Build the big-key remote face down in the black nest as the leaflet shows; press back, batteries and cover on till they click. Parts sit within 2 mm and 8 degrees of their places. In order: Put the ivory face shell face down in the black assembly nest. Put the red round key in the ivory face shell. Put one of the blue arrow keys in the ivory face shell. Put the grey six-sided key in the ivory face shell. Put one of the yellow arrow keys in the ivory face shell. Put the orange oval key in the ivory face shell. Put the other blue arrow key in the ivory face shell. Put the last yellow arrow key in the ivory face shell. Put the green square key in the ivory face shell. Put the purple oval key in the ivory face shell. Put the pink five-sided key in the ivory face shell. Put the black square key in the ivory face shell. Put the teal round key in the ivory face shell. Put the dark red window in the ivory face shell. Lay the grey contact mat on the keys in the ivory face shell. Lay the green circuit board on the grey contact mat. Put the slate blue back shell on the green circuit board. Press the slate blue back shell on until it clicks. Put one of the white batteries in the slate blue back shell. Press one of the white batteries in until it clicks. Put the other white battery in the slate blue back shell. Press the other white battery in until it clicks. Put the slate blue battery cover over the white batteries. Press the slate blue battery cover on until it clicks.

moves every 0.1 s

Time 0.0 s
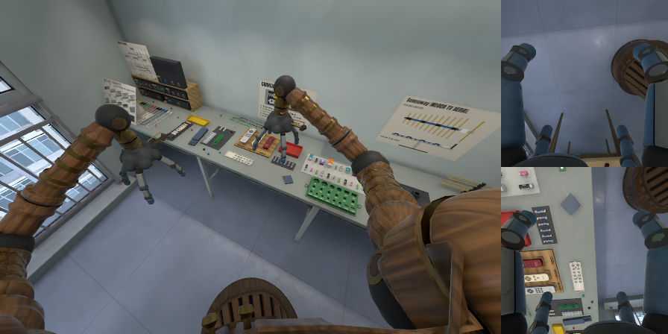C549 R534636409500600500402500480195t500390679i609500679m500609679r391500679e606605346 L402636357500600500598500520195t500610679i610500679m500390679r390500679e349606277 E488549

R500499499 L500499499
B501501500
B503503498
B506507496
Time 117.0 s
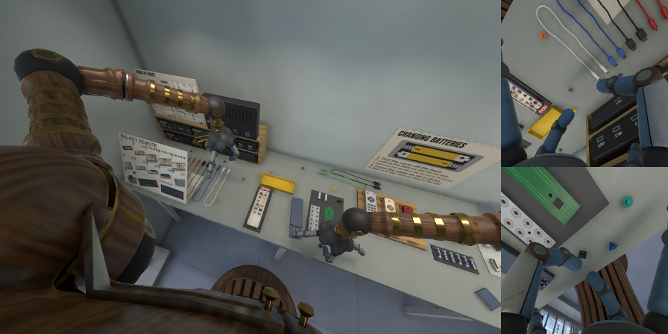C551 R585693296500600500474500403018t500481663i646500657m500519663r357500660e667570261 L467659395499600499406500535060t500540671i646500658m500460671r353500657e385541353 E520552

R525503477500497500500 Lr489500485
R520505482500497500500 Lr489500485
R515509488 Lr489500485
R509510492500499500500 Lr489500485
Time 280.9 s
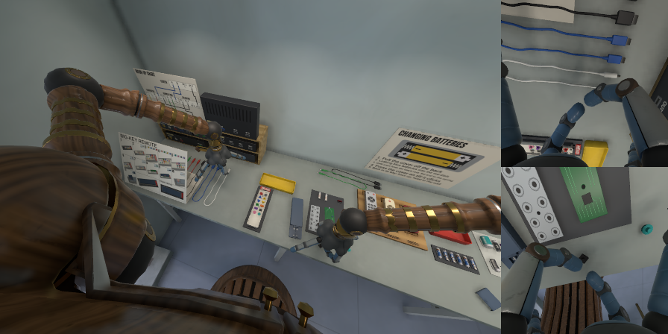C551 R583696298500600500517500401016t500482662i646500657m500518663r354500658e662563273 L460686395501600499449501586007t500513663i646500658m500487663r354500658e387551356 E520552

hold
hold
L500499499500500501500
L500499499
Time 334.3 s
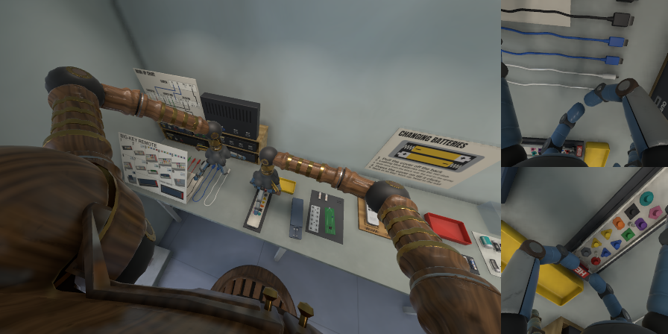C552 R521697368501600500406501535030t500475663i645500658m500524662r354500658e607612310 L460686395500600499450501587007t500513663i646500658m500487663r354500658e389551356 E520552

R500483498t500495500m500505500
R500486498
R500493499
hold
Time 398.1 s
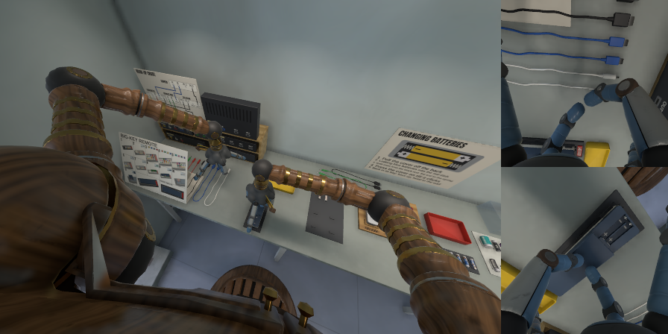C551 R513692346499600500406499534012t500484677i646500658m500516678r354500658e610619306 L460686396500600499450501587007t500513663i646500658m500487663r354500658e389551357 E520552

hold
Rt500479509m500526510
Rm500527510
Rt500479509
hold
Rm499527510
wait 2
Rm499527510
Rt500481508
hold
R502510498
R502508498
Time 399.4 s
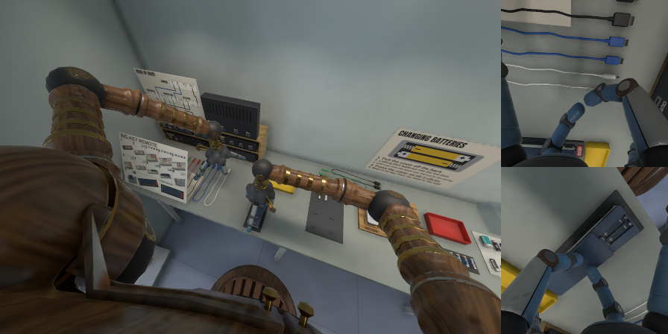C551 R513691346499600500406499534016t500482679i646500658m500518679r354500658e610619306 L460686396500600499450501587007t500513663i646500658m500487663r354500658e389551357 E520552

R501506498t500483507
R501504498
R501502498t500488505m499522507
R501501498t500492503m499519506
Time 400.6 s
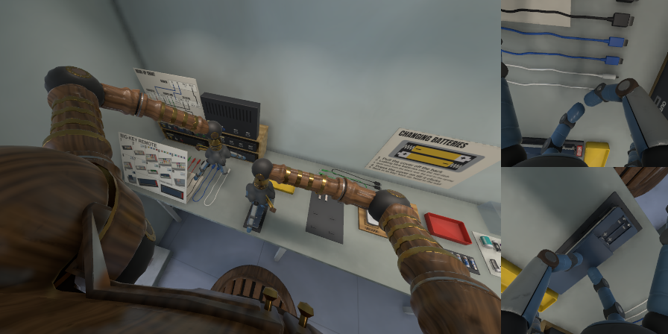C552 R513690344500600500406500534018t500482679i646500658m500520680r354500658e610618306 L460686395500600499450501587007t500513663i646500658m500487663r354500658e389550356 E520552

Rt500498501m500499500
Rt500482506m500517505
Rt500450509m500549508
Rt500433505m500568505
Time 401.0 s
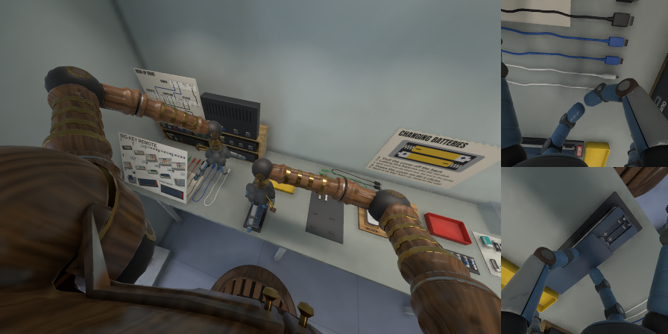C552 R513690345500600500406500534051t500463685i646500658m500534684r354500658e610618306 L460686395500600499450501587007t500513663i646500658m500487663r354500658e389551356 E520552

Rt500431495m500567498
Rt500454491m500552491
Rt500473492
hold
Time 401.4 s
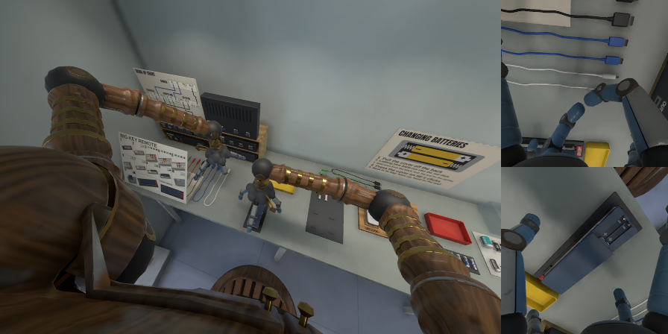C552 R513690345500600500406500534191t500393680i646500658m500604681r354500658e610618306 L460686395500600499450501587007t500513663i646500658m500487663r354500658e389551356 E520552

hold
hold
hold
Rt500501500
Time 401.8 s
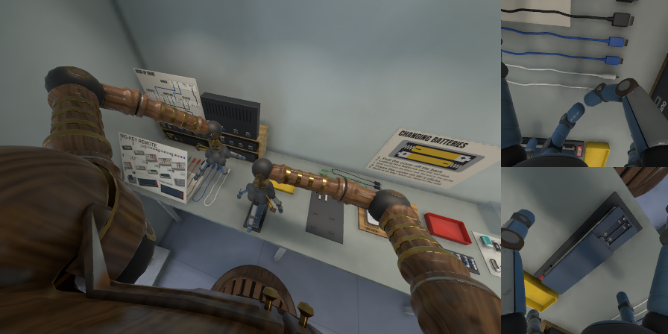C552 R513690345500600500406500534195t500389679i646500658m500609679r354500658e610618306 L460686395500600499450501587007t500513663i646500658m500487663r354500658e389551356 E520552

R504498499500498500500t500504501m500498501
R509495499500495500500t500507502i498500502m500493502r502500502
R515492500500492500500t500503500i501500500m500498500r500500499
R520489501500489500500t500506499m500494499
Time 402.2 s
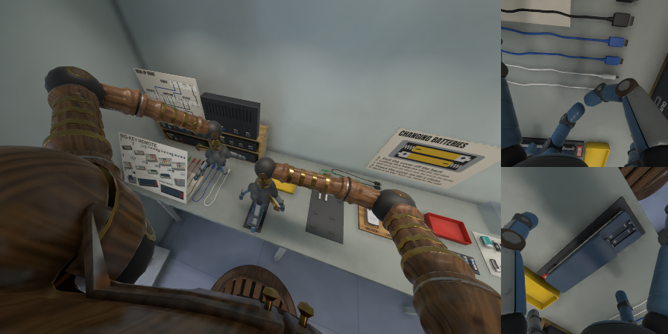C552 R517688345500600500404500528191t500394680i646500658m500605680r354500658e613616305 L460686395500600499450501587007t500513663i646500658m500487663r354500658e389551356 E520552

R524490501500487500500t500509499m500491499
R528494502500485500500t500510499m500490499e522484495
R530497502500484500500t500509500m500489500r496500496
R532499503500485500500t500507500m500489500
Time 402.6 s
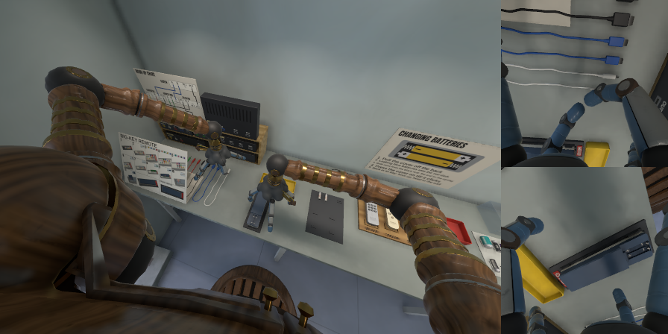C552 R528685346500600500400500505170t500405679i646500658m500594679r359500662e623610302 L460686395500600499450501587007t500513663i646500658m500487663r354500658e389551356 E520552

R532500502500485500500t500506500m500488500
R533499503500485499500t500506500m500490500
R533499503500485499500t500506500m500489500
R533500502500485500500t500507500m500495500
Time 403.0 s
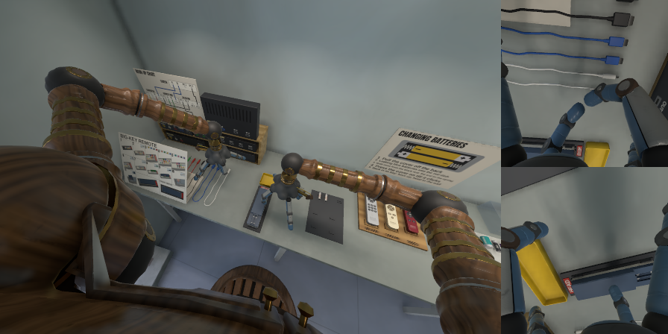C552 R542685348500600500402500482149t500413679i646500658m500582679r359500662e633605297 L460686395500600499450501587007t500513663i646500658m500487663r354500658e388551356 E520552

R534500502500484500500t500508500m500492500
R534500502500484500500t500508500m500495500e519485489
R535500503500485500500t500508500m500490500e518484489
R535500504500485500500t500508500m500490500
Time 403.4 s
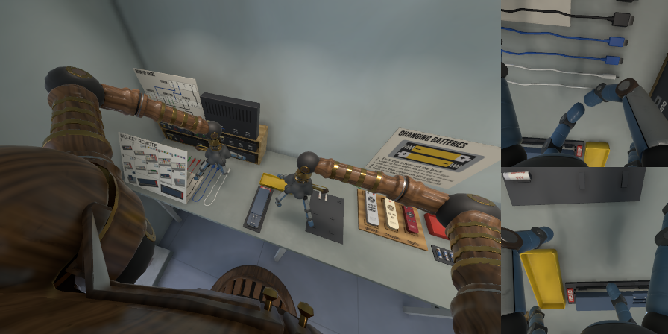C552 R557686349500600500409500458132t500422679i646500658m500574679r359500662e642599291 L460686395500600499450501587007t500513663i646500658m500487663r354500658e388551356 E520552

R535500504500485500500t500508500m500488500
R535500504500485500500t500507500m500490500
R536500504500485500500t500510500m500488500
R536501504500485500500t500512500m500495500
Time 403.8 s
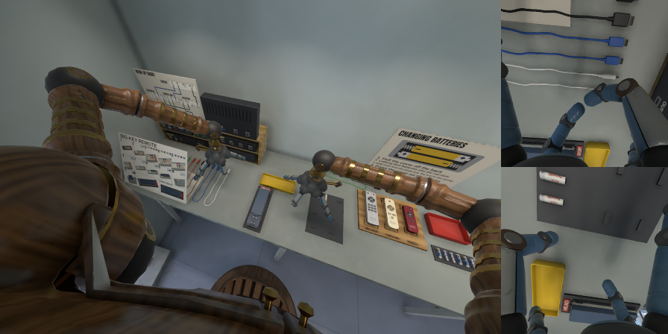C552 R572686352500600500422500438109t500432679i646500658m500561679r359500662e649594284 L460687395500600499450501587007t500513663i646500658m500487663r354500658e388551356 E520552

R536501505500485499500t500512500m500492500
R535501505500485499500t500512500e510487492
R534501505500484500500t500512500m500489500e510488491
R534501506500484500500t500512498m500489497e509491491
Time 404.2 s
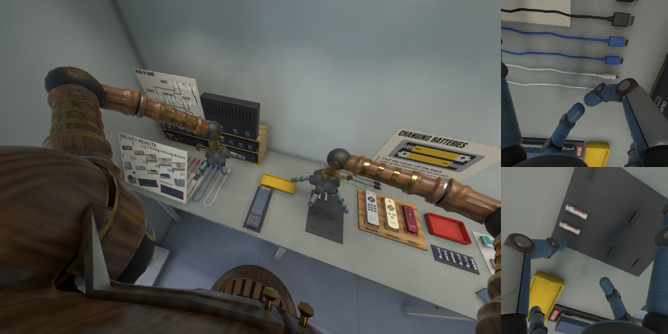C552 R587687355500600500439500421086t500447679i646500658m500553679r359500662e654588279 L460686395500600499450501587007t500513663i646500658m500487663r354500658e388551356 E520552

R537504507500485500500t500512493m500487492e507493492
R541508510501485500500t500510491m500491492
R536512510501486500500t500504499i499500500m500494499r496500496
R523516506500489500500t500501499i500500499m500499498r495500495
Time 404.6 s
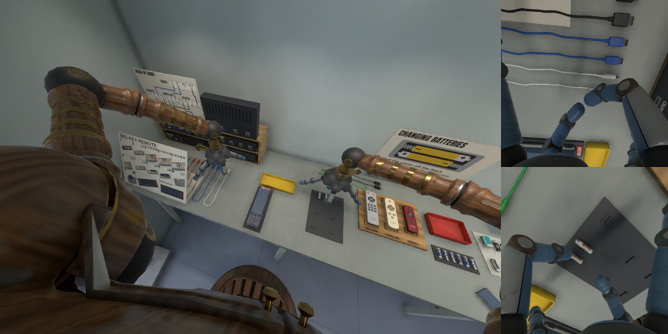C551 R604690359500600500459500409060t500460672i645500659m500540672r360500662e657587275 L460686395500600499450501587007t500513663i646500658m500487663r354500658e388551356 E520552

R511516503500492499500t500504495m500496493
R503515500t500505492m500497494
R500511499m500497494
Rt500502496m500496496
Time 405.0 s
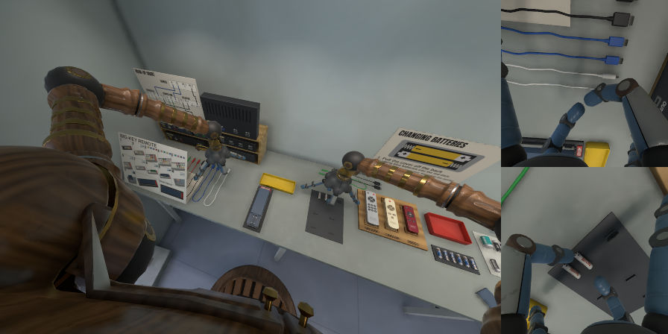C552 R607697360500600499466499406052t500464666i640500662m500536667r360500663e656590276 L460686395500600499450501587007t500513663i646500658m500487663r354500658e388551356 E520552

hold
Rt500501498
Rt500502499
Rt500500502i505500495m500497499r494500495
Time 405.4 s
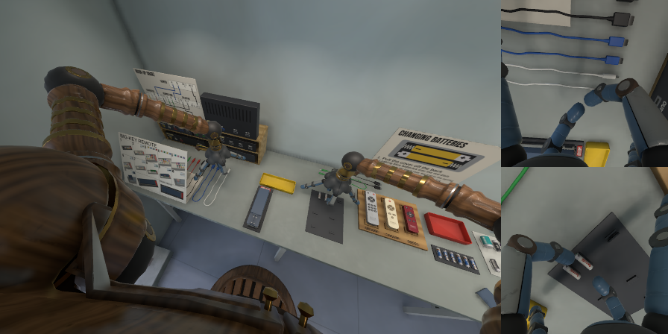C552 R606697360501600500466500406047t500466663i640500662m500533663r360500663e656590276 L460686395500600499450501587007t500513663i646500658m500487663r354500658e388551356 E520552

R500500499t500502501i503500497m500494497r497500497
R499502499t500500499i506500495m500499499r495500495
R499503499501500501500t500502497i505500496m500497498r498500498
R499504499t500501498i506500494m500502501r497500497
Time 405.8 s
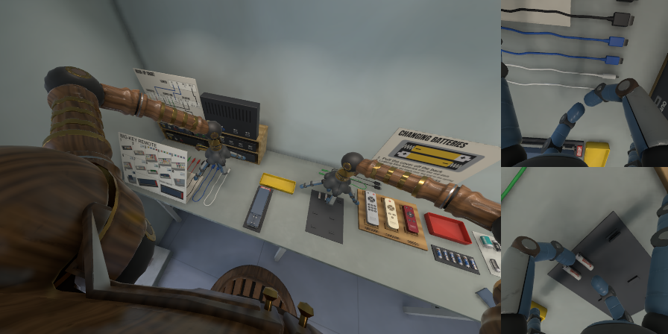C552 R606698360500600500466500406043t500467663i643500661m500529662r356500659e656591275 L460686395500600499450501587007t500513663i646500658m500487663r354500658e388551356 E520552

R499505498i503500497m500499500r499500499
R499505499t500502499i499500500m500496499r504500503
R500505499t500499501i501500499m500500501r499500500
R500506499t500501499i498500502m500497499r501500501
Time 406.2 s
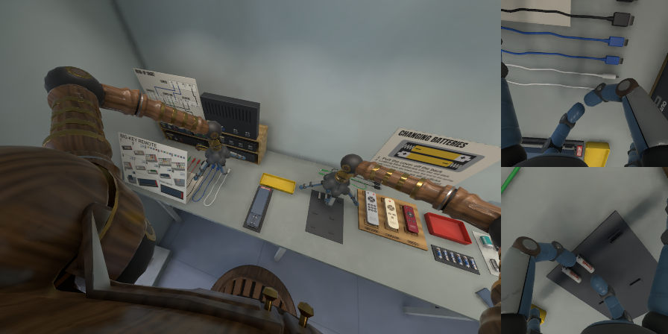C552 R606701360500600500465500406039t500469662i644500659m500527661r357500659e656592275 L460686395500600499450501587007t500513663i646500658m500487663r354500658e388551356 E520552

R500505499t500501501i502500499m500504502r497500498
R499504499m500503501e497501503
R499503498e498501503
R500502498e498502502
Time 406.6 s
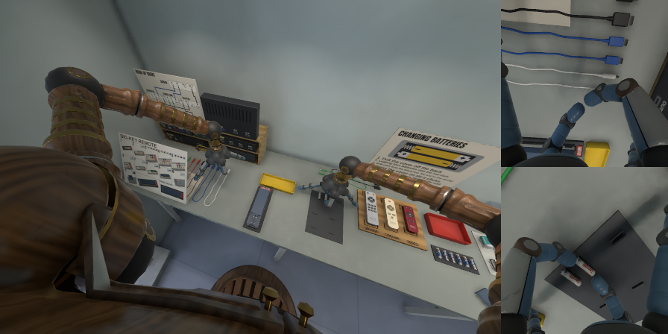C551 R606703360500600500466500406041t500470663i646500658m500530663r354500657e655593276 L460686395500600499450501587007t500513663i646500658m500487663r354500658e388551356 E520552

R501501499e498502502
hold
hold
hold
Rt500504500m500497500
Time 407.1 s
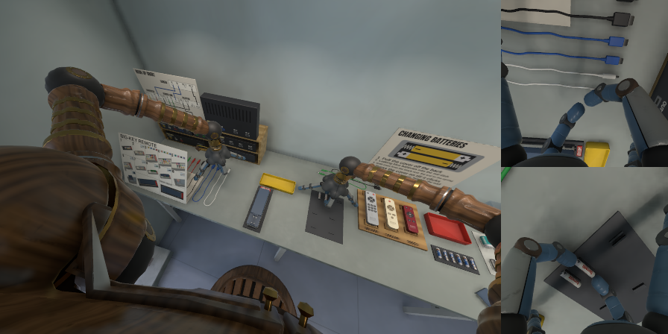C552 R606704360500600500466500406041t500470663i646500658m500531663r354500657e655593276 L460687395500600499450501587007t500513663i646500658m500487663r354500658e388551356 E520552

Rt500505500m500495500
Rt500505500
R500499498t500501499m500498499
Rt500502497i497500503m500497497r504500503
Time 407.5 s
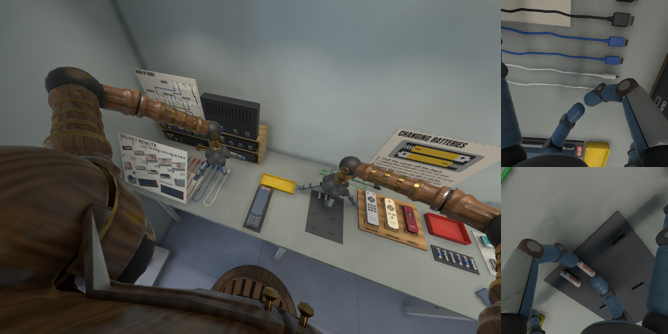C552 R606703360500600500465500406037t500472664i646500658m500529663r354500657e655593276 L460687395500600499450501587007t500513663i646500658m500487663r354500658e388551356 E520552

Rt500502497i495500504r506500505
Rt500503498i494500505m500496498r506500505
Ri495500504r508500506
Ri494500505r507500505
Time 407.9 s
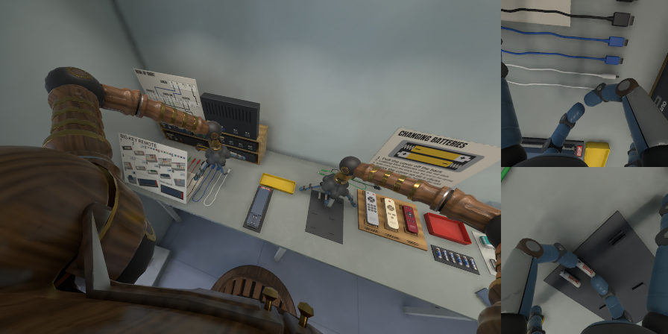C552 R606703359500600500465500406037t500472663i640500663m500529663r362500664e655593276 L460687395500600499450501587007t500513663i646500658m500487663r354500658e388551356 E520552

hold
Rr505500503
Ri499500500
hold
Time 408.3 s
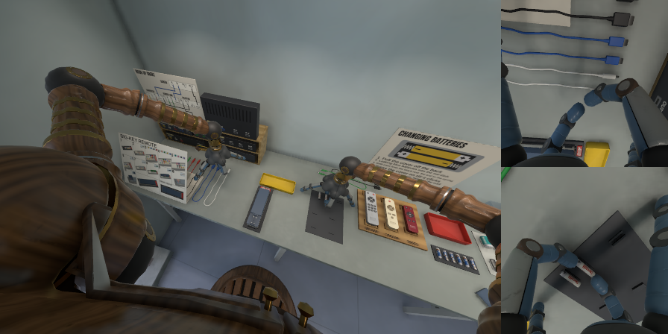C552 R606703360500600500465500406037t500472663i635500667m500529663r368500668e655593276 L460687395500600499450501587007t500513663i646500658m500487663r354500658e388551356 E520552

hold
R500499499i497500502
R500497499
R500495499
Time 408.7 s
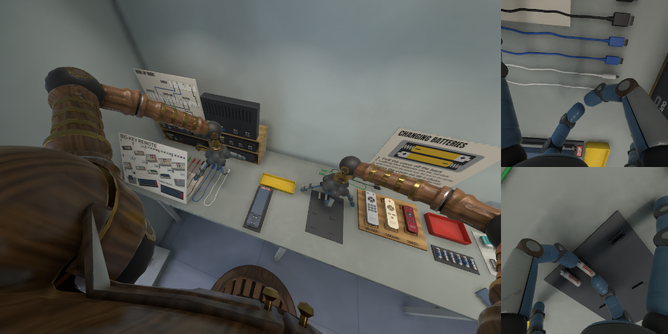C552 R606703360500600500465500406037t500472663i633500668m500529663r368500668e655593276 L460687395500600499450501587007t500513663i646500658m500487663r354500658e388551356 E520552

R500493499
R500491499
R500490499
R500490499
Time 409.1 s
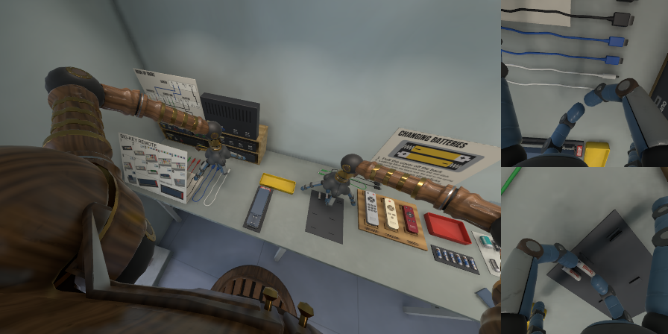C552 R606699359500600500465500406037t500472663i632500668m500529663r368500668e656591275 L460687395500600499450501587007t500513663i646500658m500487663r354500658e388551356 E520552

R501491499
R501491499
R500490499
R499491499
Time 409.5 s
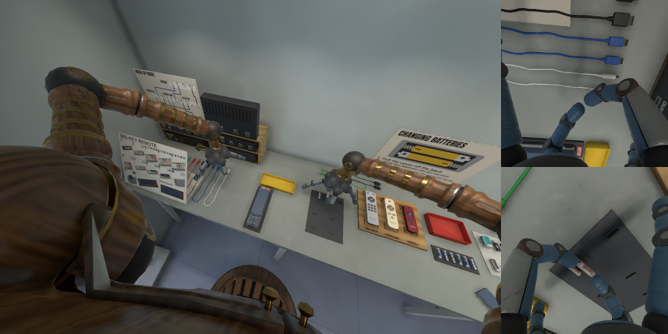C552 R606695360500600501466500406037t500472663i632500668m500529663r368500668e657589275 L460687395500600499450501587007t500513663i646500658m500487663r354500658e388551356 E520552

R500493499
hold
hold
R499499498
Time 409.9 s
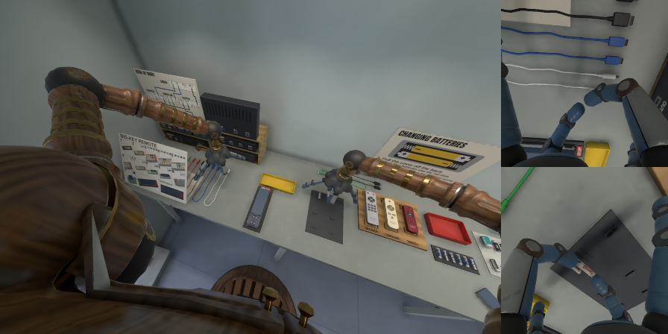C552 R606694360500600500465500406037t500472663i632500668m500529663r368500668e657588275 L460687395500600499450501587007t500513663i646500658m500487663r354500658e388551356 E520552

R492497497
R484496496
R474494494e494499510
R467492492e493498513
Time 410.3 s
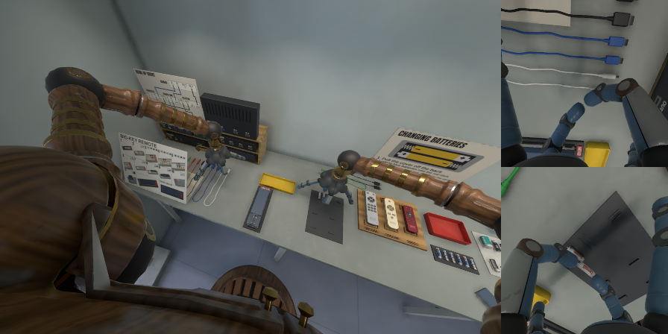C552 R597692358500600500465500406037t500472663i632500668m500529663r368500668e656588277 L460687395500600499450501587007t500513663i646500658m500487663r354500658e388551356 E520552

R463493490e491501514
R460495489e490504515
R459497488e488506516
R460500487e487508516
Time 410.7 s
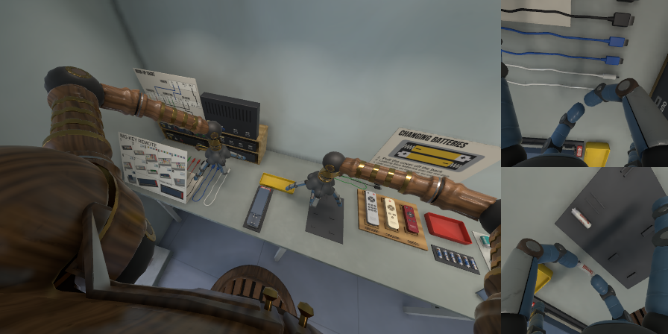C552 R580690353500600501465501406037t500472663i632500668m500529663r368500668e652589282 L460686395500600499450501587007t500513663i646500658m500487663r354500658e388551356 E520552

R460500486e486508516
R459500485e485509516
R459499484e484509516
R459499484500500501500e483509517
